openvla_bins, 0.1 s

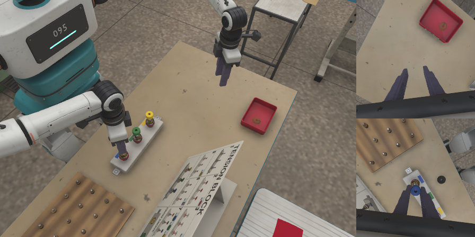R -184 89 918, -3 56 83, -33 -79 52, 26. L 161 -153 1062, -3 56 83, 21 81 -54, 44. Base. Camera 915, 3 -56 -83

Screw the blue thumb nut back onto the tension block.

128 129 129 128 127 127 29 128 128 128 128 128 128 87 128 128 128
